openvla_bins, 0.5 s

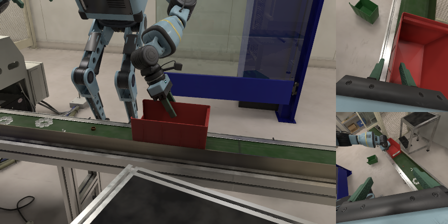R -476 -402 985, 70 71 -6, -54 47 -70, 110. L 20 -4 955, 46 83 30, -20 42 -88, 42. Camera 912, 2 -90 -44

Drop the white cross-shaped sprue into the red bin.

128 128 128 128 128 128 255 111 80 106 124 145 136 97
